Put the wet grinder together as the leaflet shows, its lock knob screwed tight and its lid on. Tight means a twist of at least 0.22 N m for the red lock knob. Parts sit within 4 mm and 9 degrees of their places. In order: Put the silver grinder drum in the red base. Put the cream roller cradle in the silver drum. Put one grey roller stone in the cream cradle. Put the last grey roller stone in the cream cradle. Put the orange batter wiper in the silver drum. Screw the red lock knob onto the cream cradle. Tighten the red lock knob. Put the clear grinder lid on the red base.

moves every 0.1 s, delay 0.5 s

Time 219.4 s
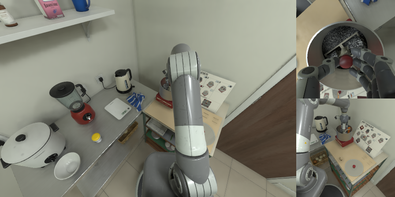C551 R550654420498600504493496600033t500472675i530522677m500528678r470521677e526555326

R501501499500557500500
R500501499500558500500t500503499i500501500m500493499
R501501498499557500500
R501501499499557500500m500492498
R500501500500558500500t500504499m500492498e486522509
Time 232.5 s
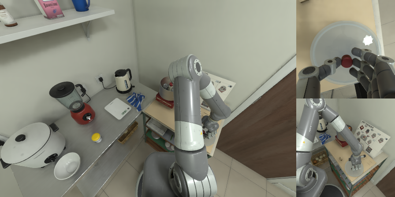C551 R606701332502600497552497415025t500480673i530517675m500528677r470516674e535563333

R488451517t500499500i500506502m500487497r500506502
R486453523t500499501i500506502m500489498r500506502
R484457529t500499500i500505501m500491498r500505501
R482461532t500499500i500504501m500493498r500504501
R480464534
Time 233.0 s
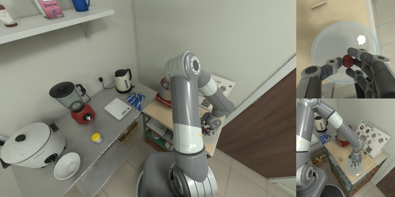C551 R605685334503600498552497415025t500481674i530514675m500530679r470514675e527555326

R478465535i500502501m500495499r500502501
R477467537t500501500
R477470538t500502499i500501500
R475474540
R474476540t500502500
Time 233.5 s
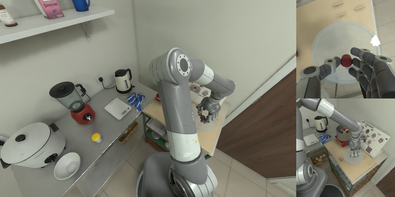C551 R595662350503600498552496415028t500475676i530521677m500526679r470521677e514549315

R473477540
R473479540t500503499
R473481541t500503499
R473482541t500502499
R473485542
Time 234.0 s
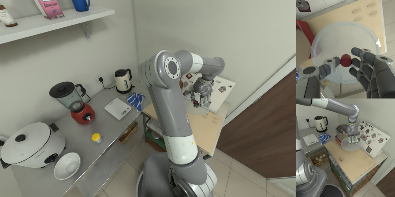C551 R582646371503600497552496415028t500474676i530522678m500526679r470522678e507550313

R473488545m500497499r500501500
R474492545
R474497545
R475507541t500503499m500496498r500499500e503526523
R477516537
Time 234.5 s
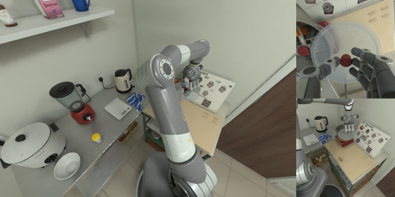C551 R565635396503600497552496415028t500474676i530523678m500525679r470522678e505556319

R484521525t500504499
R492521511i500499500m500495499
R499513502
R500504500
Rm500495499
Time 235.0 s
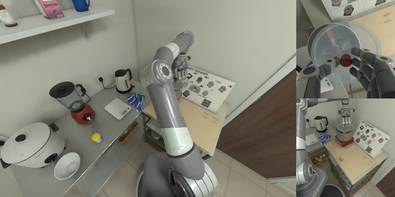C551 R553637417503600496552495415028t500474676i530523678m500525678r470522678e508569331

Rt500503499i500501500
R501500500t500502500m500496499r500501500
R500503501501500501500t500501500
R499507503502500503500
R499507503502500503500m500497499
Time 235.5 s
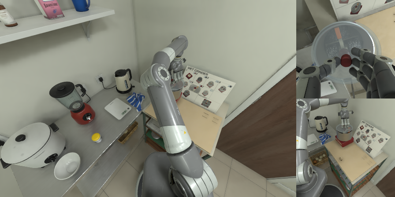C551 R550644420502600497552496415027t500475676i530522678m500526679r470521678e507573333

R500506502
R500506500
R500506500
hold
hold
hold
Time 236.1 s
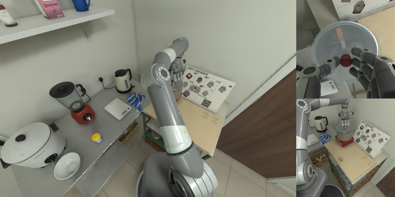C551 R550646421499600499552500415028t500474676i530523678m500526679r470522678e507573333

R500501499
Rt500501500m500499500
R500500500t500499500i500501500m500501500r500501500
Rt500498500i500502500m500503500r500502500
Rt500496500i500504500m500504500r500504500
Rt500495500i500505500m500504500r500505500
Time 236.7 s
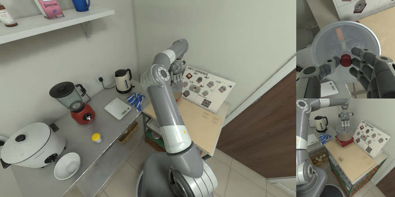C551 R550648421499600500552500415028t500474676i530523678m500526679r470522678e507573334

Rt500491500i500508500m500507500r500509500
Ri500507500m500505499
Rt500495499m500503499
hold
Rr500501500
hold
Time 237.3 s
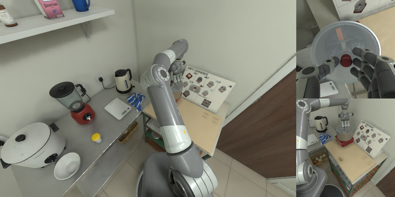C551 R550648421499600499552500415039t500469676i530528678m500531679r470528678e507574334

R501499500
R501491500
R501480500
R501470495
R500463490t500496500i500505500m500504500r500505500
R498463483t500493500i500508500m500507500r500507500
R498468478m500506500
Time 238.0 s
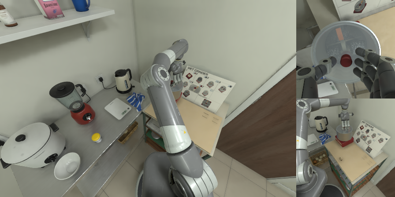C551 R550648421499600499552500415047t500464675i530533678m500534678r470533678e508573333

R498476479r500504500
R499483485i500501500
R499491492
hold
R500500500
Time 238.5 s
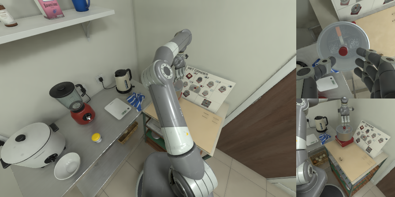C551 R550631416499600500552500415055t500460675i530538678m500538678r470538678e507563326

hold
hold
hold
hold
hold
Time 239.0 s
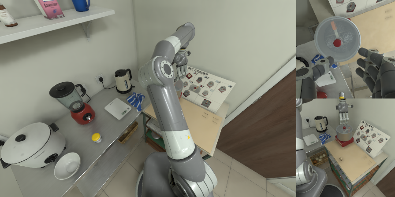C551 R549624410499600500552500415060t500457675i530540678m500540678r470540678e507559322

hold
hold
hold
hold
hold
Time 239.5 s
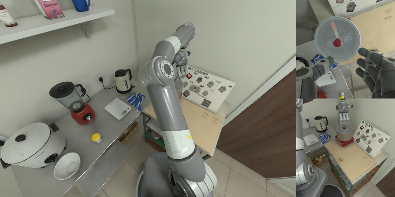C551 R550624410499600499552500415060t500457675i530540678m500540678r470540678e507559322

hold
hold
hold
hold
hold
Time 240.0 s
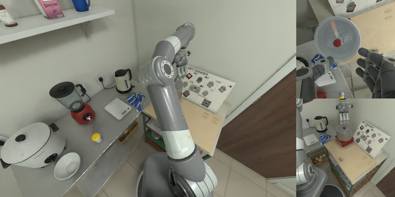C551 R550624410499600499552500415060t500457675i530540678m500540678r470540678e507559322

done
